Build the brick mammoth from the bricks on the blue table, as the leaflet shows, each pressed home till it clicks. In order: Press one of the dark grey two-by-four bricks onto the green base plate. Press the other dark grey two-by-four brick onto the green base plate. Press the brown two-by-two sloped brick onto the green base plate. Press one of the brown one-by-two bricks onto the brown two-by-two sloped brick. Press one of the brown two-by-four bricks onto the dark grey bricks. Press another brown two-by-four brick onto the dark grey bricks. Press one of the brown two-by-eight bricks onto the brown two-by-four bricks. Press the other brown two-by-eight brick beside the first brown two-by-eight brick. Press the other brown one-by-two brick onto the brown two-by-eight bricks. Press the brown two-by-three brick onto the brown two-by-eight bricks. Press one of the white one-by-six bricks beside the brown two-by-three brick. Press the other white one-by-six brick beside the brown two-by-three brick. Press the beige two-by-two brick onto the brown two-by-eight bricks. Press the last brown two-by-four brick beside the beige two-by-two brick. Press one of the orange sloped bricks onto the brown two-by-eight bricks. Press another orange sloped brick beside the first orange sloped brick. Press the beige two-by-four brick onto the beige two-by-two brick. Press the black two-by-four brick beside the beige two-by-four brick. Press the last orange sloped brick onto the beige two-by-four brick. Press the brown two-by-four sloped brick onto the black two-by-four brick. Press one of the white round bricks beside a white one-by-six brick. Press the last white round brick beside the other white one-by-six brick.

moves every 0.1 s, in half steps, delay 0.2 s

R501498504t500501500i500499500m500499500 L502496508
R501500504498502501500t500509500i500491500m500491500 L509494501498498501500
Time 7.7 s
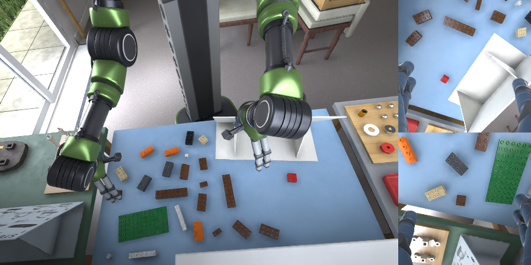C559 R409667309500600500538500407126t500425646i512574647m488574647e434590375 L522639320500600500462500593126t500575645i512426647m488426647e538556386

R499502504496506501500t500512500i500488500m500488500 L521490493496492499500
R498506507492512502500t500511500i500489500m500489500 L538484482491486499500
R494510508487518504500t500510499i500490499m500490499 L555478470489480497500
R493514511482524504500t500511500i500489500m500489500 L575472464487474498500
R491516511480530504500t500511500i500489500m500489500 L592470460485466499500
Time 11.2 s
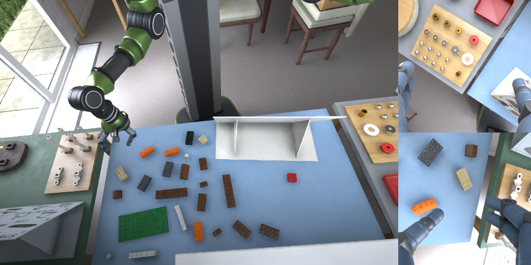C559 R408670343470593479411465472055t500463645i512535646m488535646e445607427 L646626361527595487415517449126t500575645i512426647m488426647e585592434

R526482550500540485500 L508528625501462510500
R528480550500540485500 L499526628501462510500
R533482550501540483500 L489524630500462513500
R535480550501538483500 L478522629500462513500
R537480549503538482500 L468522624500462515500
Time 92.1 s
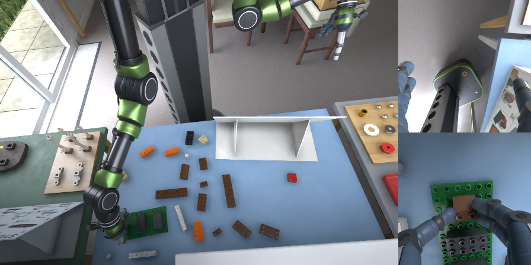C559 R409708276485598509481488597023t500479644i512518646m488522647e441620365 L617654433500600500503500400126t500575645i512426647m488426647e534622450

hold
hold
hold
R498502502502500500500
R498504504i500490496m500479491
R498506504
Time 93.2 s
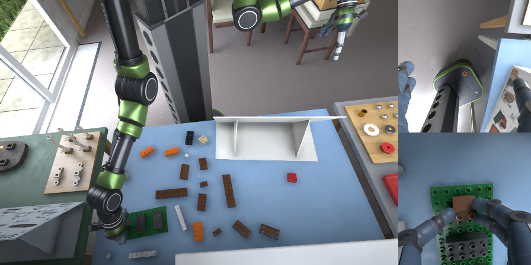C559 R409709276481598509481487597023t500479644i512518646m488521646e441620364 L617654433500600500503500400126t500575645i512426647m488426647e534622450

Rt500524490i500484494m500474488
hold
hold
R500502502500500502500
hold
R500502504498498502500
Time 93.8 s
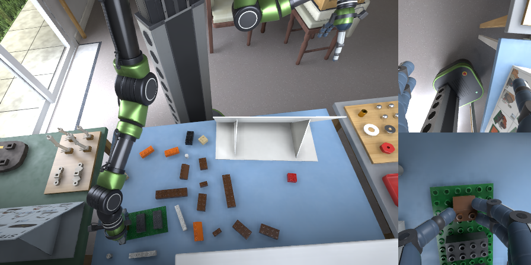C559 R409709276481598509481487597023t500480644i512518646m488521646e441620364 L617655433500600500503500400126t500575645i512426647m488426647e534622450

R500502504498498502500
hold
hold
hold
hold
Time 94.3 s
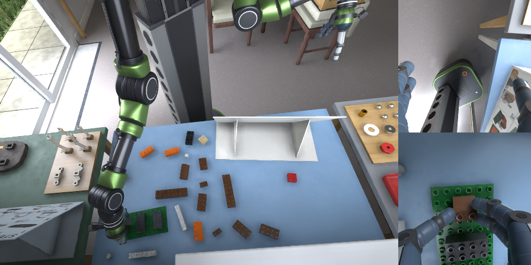C559 R409709276479597509480487597023t500480644i512518646m488521646e441620365 L617655433500600500503500400126t500575645i512426647m488426647e534622450

R500502504
hold
R502502504
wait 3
R502500504
hold
R504500504
R502500504
hold
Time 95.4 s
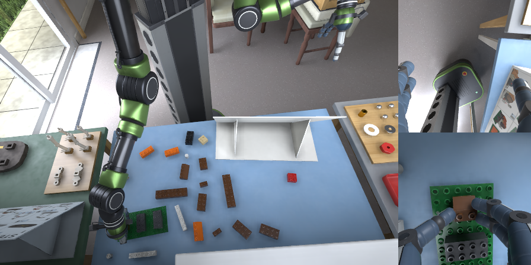C559 R409709276479597509480487597023t500480644i512518646m488521646e442620365 L617654433500600500503500400126t500575645i512426647m488426647e534622450

hold
R500504502
R500506502
R500508502
R500512502
R500514502
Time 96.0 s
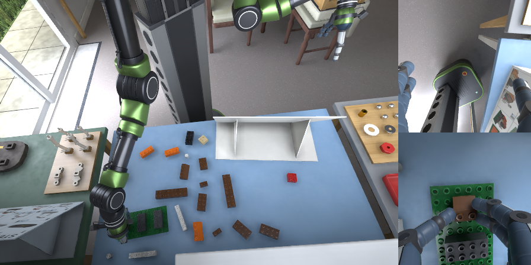C559 R410709277479597509480487597023t500480644i512518646m488521646e442620365 L617654433500600500503500400126t500575645i512426647m488426647e534622450

R500518502
R500518502
R502520502
Rt500522491i500483493
Rt500524489i500481493m500477492
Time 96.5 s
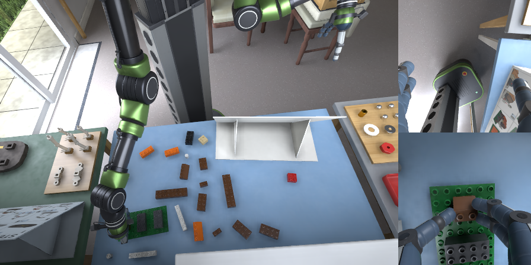C559 R410710277479597508480487597023t500480644i512518646m488522646e442620364 L617655434500600500503500400126t500575645i512426647m488426647e534622450

hold
hold
R500514504
R500510504
R500506506
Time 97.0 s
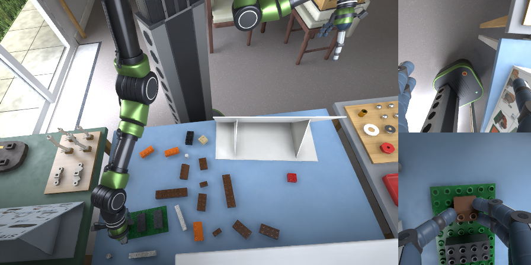C559 R410710276478597509480487597023t500481643i512519646m488522646e441620364 L617655434500600500503500400126t500575645i512426647m488426647e534622450

R502502506
hold
hold
R500502504
hold
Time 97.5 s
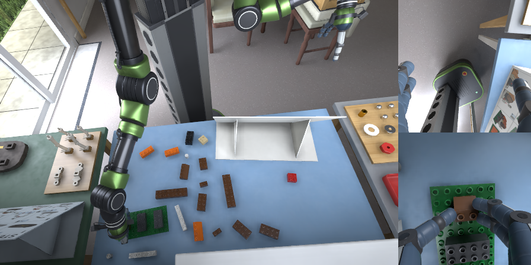C559 R410710277479597509480487597023t500481643i512519646m488522646e442620365 L617654433500600500503500400126t500575645i512426647m488426647e534622450

hold
R498492504t500512496i500490497m500488497
R498482504t500501500i500499500m500499500
R498468504t500499500i500502500m500501500
R504452504t500497500i500503500m500502500
R520438503498496498500t500497500i500504500m500503500
R542430504498492496500t500494500i500508500m500504499
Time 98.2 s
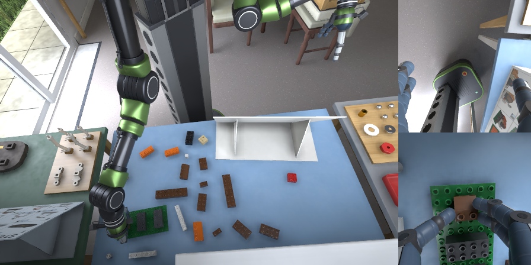C559 R410707277479597509480487597026t500479644i512519646m488525647e442620366 L617654433500600500503500400126t500575645i512426647m488426647e534622450

R572440504498486492500t500495501m500503499
R598460507498482492500t500496501i500505500
R616482506497480490500t500497501
R627494507497478490500
R631500509497478490500
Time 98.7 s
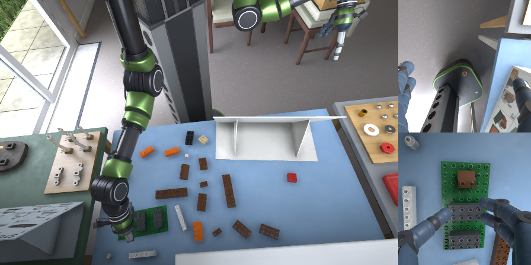C559 R420697277481598506474489596037t500473645i512527646m488528646e445621373 L617654433500600500503500400126t500575645i512426647m488426647e534622450

R633500511497478490500
R633500511497478490500
R633500511497478488500
R635500509499478488500
R634498505499478488500
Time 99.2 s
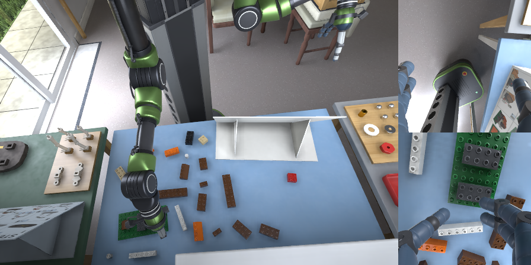C559 R448696279487599502458493590040t500471645i512528646m488528646e448622378 L617654433500600500503500400126t500575645i512426647m488426647e534622450

R634498499499478490500
R632496493499482490500
R627496481499488490500
R620498468499496488500
R606508456499502488500
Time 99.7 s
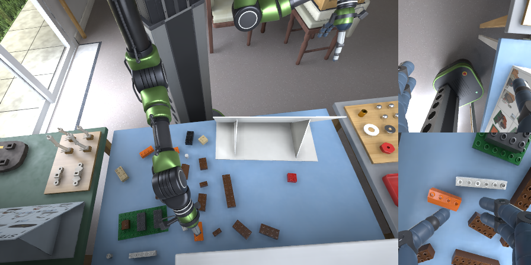C559 R474696279493600500445496584040t500471645i512528646m488528646e449622376 L617655433500600500503500400126t500575645i512426647m488426647e534622450

R590520453499508488500
R562534461500508492500
R539540474
R519540487498504498500
R508532496
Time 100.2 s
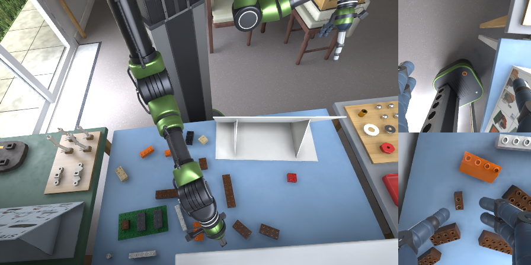C559 R493700271499600500447499585040t500471645i512528646m488528646e455620364 L617655433500600500503500400126t500575645i512426647m488426647e534622450

R502522500
R498510502
hold
hold
hold
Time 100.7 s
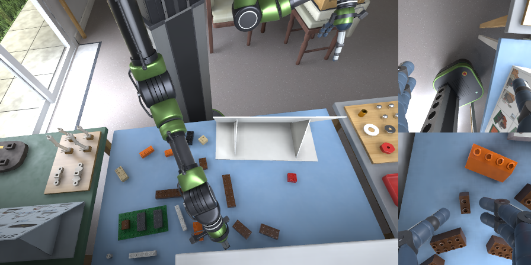C559 R495705270500600499448500585040t500471645i512528646m488528646e457619360 L617654433500600500503500400126t500575645i512426647m488426647e534622450

hold
R500504502
R502508502502500498500
R502510502
R502510502
R500512502
R498512504
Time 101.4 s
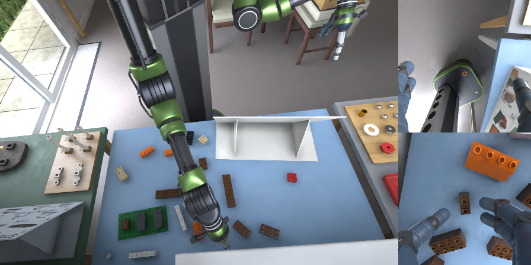C559 R495706270500600500448500585040t500471645i512528646m488528646e457618360 L617655433500600500503500400126t500575645i512426647m488426647e534622450

R498514504
R498514504
R498516504
R498514504
R498514502
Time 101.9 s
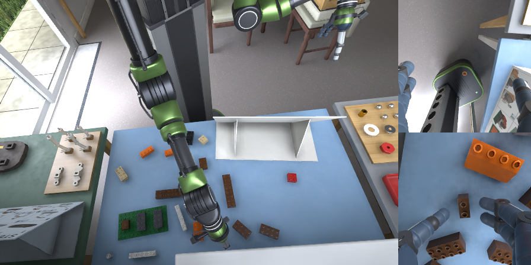C559 R495709270500600500448500585040t500471645i512528646m488528646e457618359 L617655433500600500503500400126t500575645i512426647m488426647e534622450

R498514502
R498510500
hold
hold
hold
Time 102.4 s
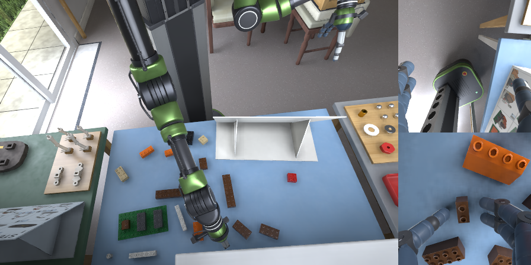C559 R495712271500600500448500585040t500471645i512528646m488528646e458618358 L617655433500600500503500400126t500575645i512426647m488426647e534622450

Rt500501500i500499500m500499500
Rt500504500i500496500m500496500
hold
Rt500504500i500496500m500496500
Rt500504500i500496500m500496500
Rt500504500i500496500m500496500
Rt500504500i500496500m500496500
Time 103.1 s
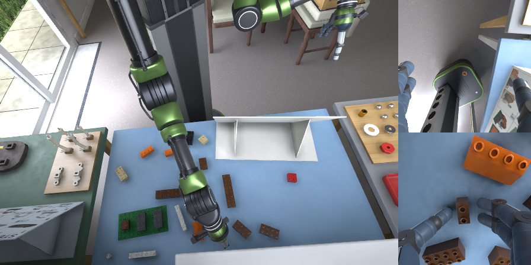C559 R495712270500600500448500585032t500475645i512524646m488525646e458618357 L617655433500600500503500400126t500575645i512426647m488426647e534622450

Rt500504500i500496500m500496500
Rt500504500i500496500m500496500
Rt500504500i500496500m500496500
Rt500504500i500496500m500496500
Rt500504500i500496500m500496500
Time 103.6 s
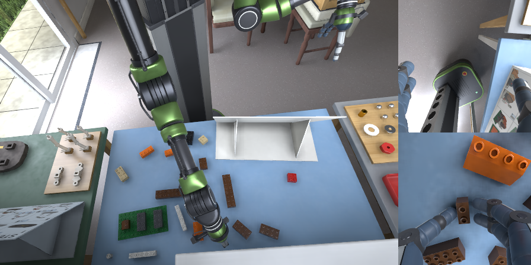C559 R495712270500600500448500585021t500481645i512518646m488519646e458618357 L617655433500600500503500400126t500575645i512426647m488426647e534622450

Rt500504500i500496500m500496500
Rt500499500i500496500m500496500
Rt500506497i500495498m500496498
Rt500517492i500488495m500488495
Rt500527486i500481491m500482492
Rt500526486i500481491m500481491
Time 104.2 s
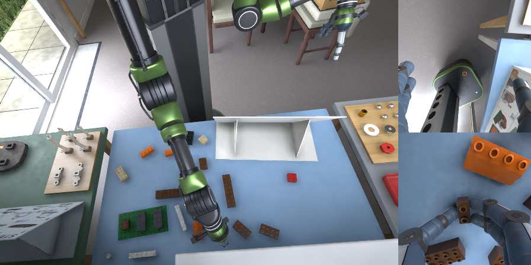C559 R495712270500600500448500585013t500484645i512514647m488514646e458618357 L617655433500600500503500400126t500575645i512426647m488426647e534622450

Ri500480490m500480491
Rt500524487
Ri500479490
hold
hold
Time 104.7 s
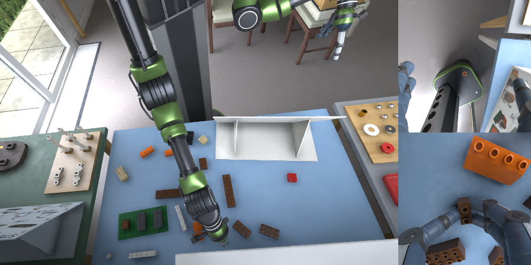C559 R495712270500600500448500585009t500487644i512513646m488514646e458618357 L617655433500600500503500400126t500575645i512426647m488426647e534622450

R498492502
R498482502
R496470504500498500500
R490458505500496500500
R477444511502490500500
R461432516502484502500
R441428527502472502500
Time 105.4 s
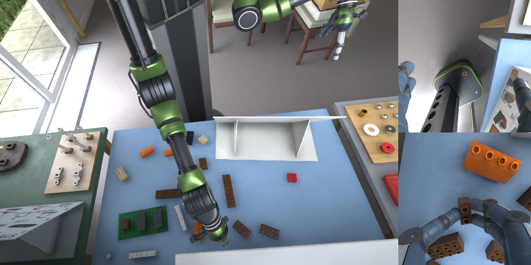C559 R494708271500600500447500585009t500487644i512513646m488514646e457618360 L617655433500600500503500400126t500575645i512426647m488426647e534622450

R426432534502464502500
R414438539504456502500
R406446537504454502500
R396452532504452504500
R387458524502452504500t500523488
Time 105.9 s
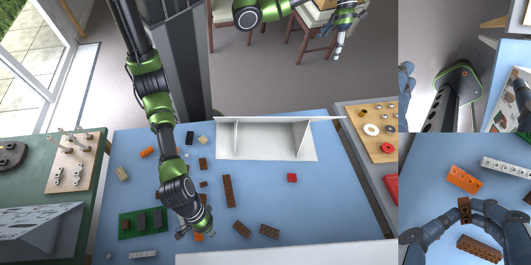C559 R482695276499600502431498572009t500487644i512513646m488514646e451621369 L617655433500600500503500400126t500575645i512426647m488426647e534622450

R381468514502450504500
R378478504502452504500
R376486499502452504500
R374490497502454504500
R374492497502454504500
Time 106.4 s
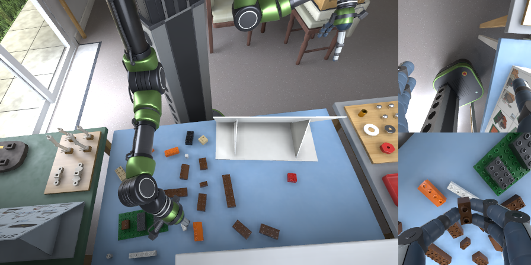C559 R459688280496600502411495546009t500487644i512513646m488514646e448621373 L617655433500600500503500400126t500575645i512426647m488426647e534622450

R376492497502454504500
R374490499502454504500
R372488501502454504500
R374488505500454504500
R378488504500456502500
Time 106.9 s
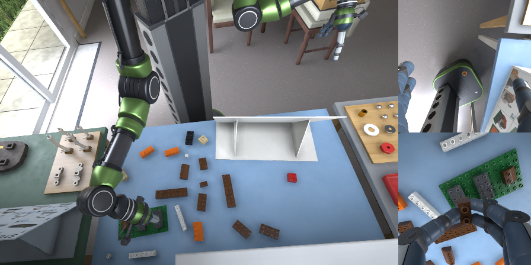C559 R435687279493600501401493516009t500487644i512513646m488514646e443620365 L617654433500600500503500400126t500575645i512426647m488426647e534622450

R396490503500462502500
R418490502500470500500
R448494503502480502500
hold
hold
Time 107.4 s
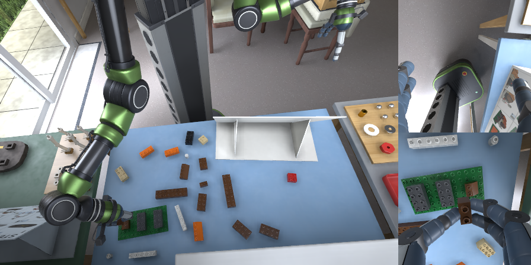C559 R414685279492600499401492489009t500487644i512513646m488514646e436617356 L617654433500600500503500400126t500575645i512426647m488426647e534622450

hold
hold
hold
R500508502t500522489i500478489m500479490e500512500 L500508502e500512500
R500524502e500528500 L500524502e500528500
R500544502e500544500 L500546502e500544500
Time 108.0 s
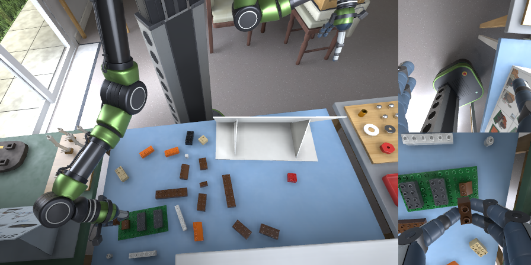C559 R411684279491600499401491486009t500487644i512513646m488514646e434616354 L617654433500600500503500400126t500575645i512426647m488426647e534622450

R500560502e498552498 L500562502e498552500
R500564500e498554498 L500566502e496556500
R498560500e498556500 L498562502e498556500
R498558502e500558500 L498558502e498558500
R498552502e500558502 L498554502e500558500
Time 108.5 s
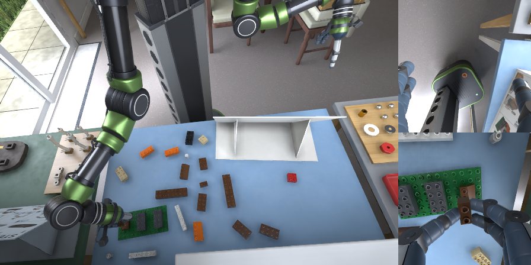C559 R411694279491600500401492486009t500487644i512513646m488514646e434624354 L617664433500600500503500400126t500575645i512426647m488426647e534629450

R500542502e500556502 L500542502e504556500
hold
hold
hold
hold
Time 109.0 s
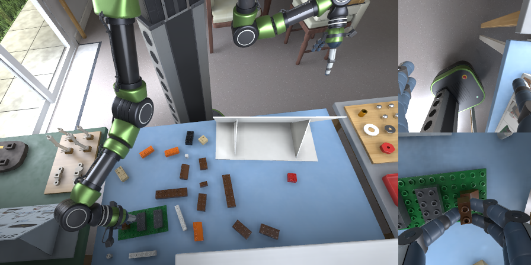C559 R411703279491600499401491486009t500487644i512513646m488514646e434634354 L617673433500600500503500400126t500575645i512426647m488426647e534640450

R496502504498502498500
R492504504
R492506504
R496506502500502500500
R498506502
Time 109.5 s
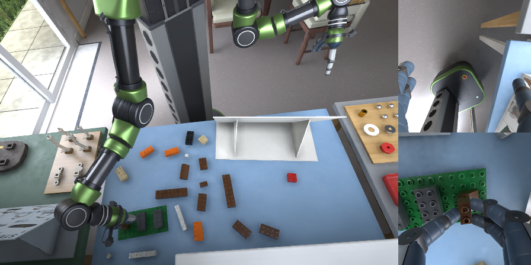C559 R411703279492600499401492487009t500487644i512513646m488514646e434635355 L617673433500600500503500400126t500575645i512426647m488426647e534641450

R498506502
R498506502
R498506500
hold
hold
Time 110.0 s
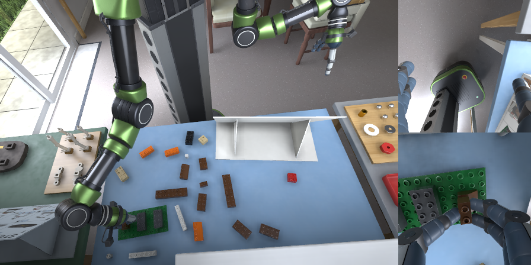C559 R410705279492600499401492488009t500487644i512513646m488514646e434635354 L617673433500600500503500400126t500575645i512426647m488426647e534641450

hold
R500504502 L498500502
R500504502
R500506502
R500508502
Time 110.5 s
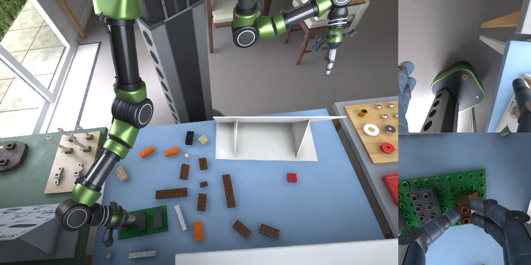C559 R410705279492600499401492488009t500487644i512513646m488514646e434635354 L617673433500600500503500400126t500575645i512426647m488426647e534641450

R500510502
R500510502
R498510504
R498512504
Rt500521490m500479490
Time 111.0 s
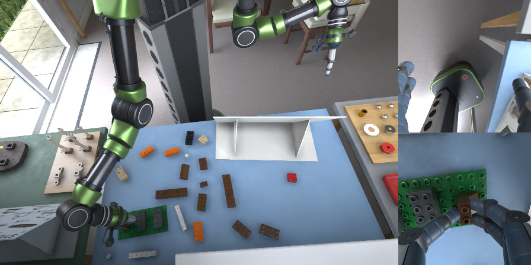C559 R410706279492600499401492488009t500487644i512513646m488514646e434635354 L617673433500600500503500400126t500575645i512426647m488426647e534641450

hold
R500512504
hold
R500510504
R500506502
R498504502
R498502502
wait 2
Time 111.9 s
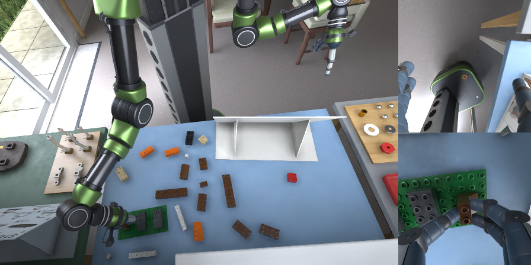C559 R410706279492600499401492488009t500487644i512513646m488514645e433635354 L617673433500600500503500400126t500575645i512426647m488426647e534641450

hold
R498486504492500502500t500511496i500488495m500489496
R500470504484498505500t500501500i500499500m500499500
R506448504476490509500t500499500i500501500m500501500
R514434505471482512500t500498500i500503500m500503500
R527436511473470513500t500497499i500503499m500504499
R535448514475462513500t500492500i500509500m500509500
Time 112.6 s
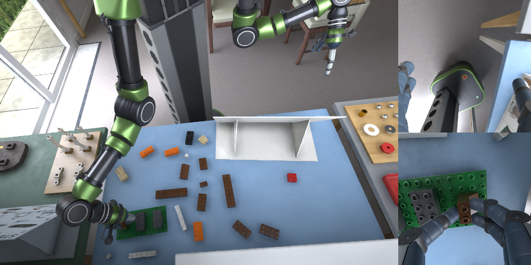C559 R410703279490599493401489487013t500485645i512514646m488515646e435636358 L617673433500600500503500400126t500575645i512426647m488426647e534641450

R539464514481456513500t500482500i500517500m500516500
R539478514485454515500t500483501i500517501m500516501
R539486514487452515500t500488501
R541492516489452515500
R543496518489450515500
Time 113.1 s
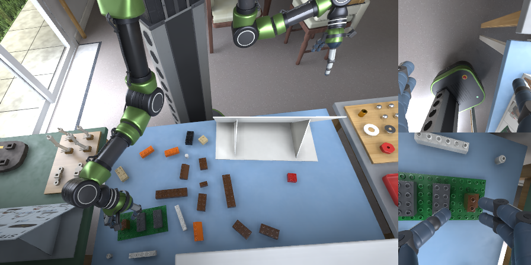C559 R416693280485595473409477466042t500470645i512529646m488529646e441639369 L617673433500600500503500400126t500575645i512426647m488426647e534641450

R545498516491450515500t500499500
R545498516491450515500t500499500m500501500
R543496512493450514500
R543498512493450516500
R543496510493450516500
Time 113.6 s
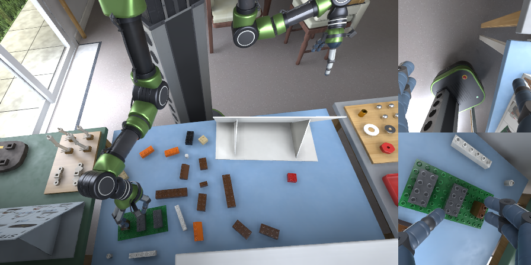C559 R425692283487591462428465440053t500465646i512534647m488534646e445640376 L617673433500600500503500400126t500575645i512426647m488426647e534641450

R545498512495450516500
R545498510495452516500
R545498512497452516500
R545498512499452516500
R545496510499450518500
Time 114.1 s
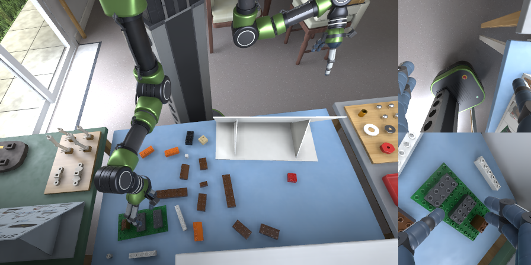C559 R433692284491589454453456424053t500464646i512534647m488535646e447641381 L617673433500600500503500400126t500575645i512426647m488426647e534641450

R542498508499450518500
R542500508501450518500
R540500508501450518500
R540500508501450518500
R540500506501450518500
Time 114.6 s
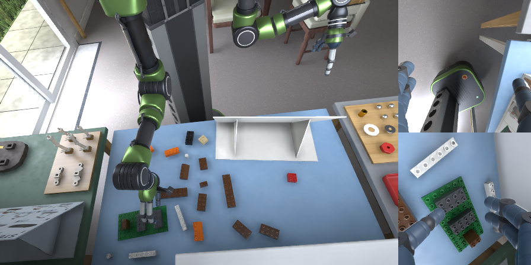C559 R443692286497587451490451413053t500464646i512534647m488535646e448641383 L617673433500600500503500400126t500575645i512426647m488426647e534641450

R540498504503452518500
R540498502503452518500
R540498502503452518500
R540498502505450518500
R540498504505450518500
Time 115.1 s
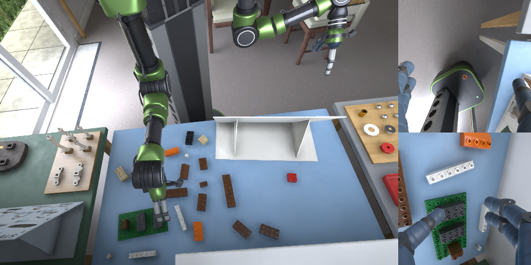C559 R450692287502588452522453415053t500464646i512534647m488535646e448641384 L617673433500600500503500400126t500575645i512426647m488426647e534641450

R540498504507452518500
R540500504507452518500
R540502502507452518500
R540502500509452518500
R540502500509452518500
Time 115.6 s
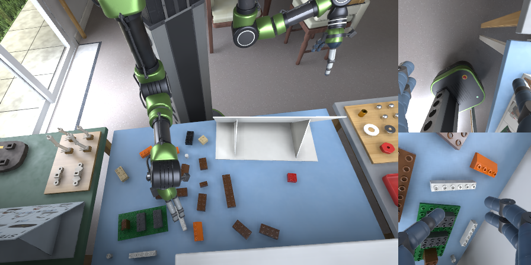C559 R459692287507590457557461427053t500464646i512534647m488535646e448641382 L617673433500600500503500400126t500575645i512426647m488426647e534641450

R538500500509450516500
R538500500509450516500
R538498500511450515500
R540498500511452515500
R540498500513452515500
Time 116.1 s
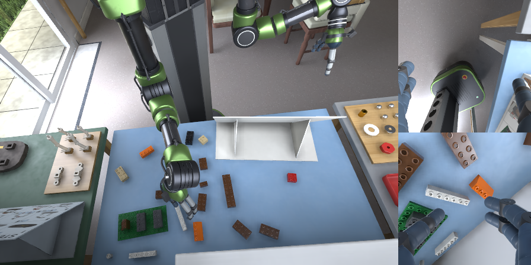C559 R467692287509593465582473449053t500464646i512534647m488535646e449641379 L617673433500600500503500400126t500575645i512426647m488426647e534641450

R542498500513452515500
R544498498513452515500
R546500496513452515500
R548502491513452513500
R548502489513450513500
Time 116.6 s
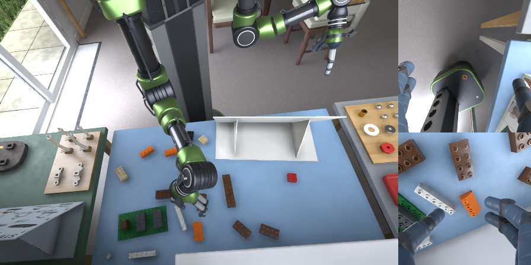C559 R476692287508597476596486477053t500464646i512534647m488535646e452640375 L617673433500600500503500400126t500575645i512426647m488426647e534641450

R549504487515450511500
R553504483515450511500
R563504479513450511500
R573502472511450509500
R578502466508450508500
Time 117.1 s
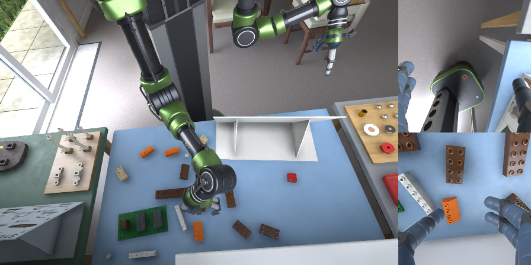C559 R484693285506599487600495506053t500464646i512534647m488535646e457639368 L617673433500600500503500400126t500575645i512426647m488426647e534641450

R578502464508450508500
R578504466506448506500
R578504468504448504500
R578510468504448504500
R578518466504448502500
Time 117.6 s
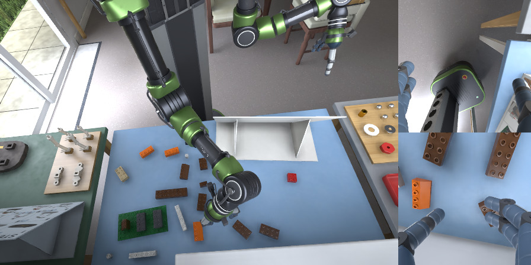C559 R500694279502600496590500543053t500464646i512534647m488535646e465636359 L617673433500600500503500400126t500575645i512426647m488426647e534641450

R568536468502456502500
R555550475502466500500
R535552486502478500500
R518544493
R506528498500494500500
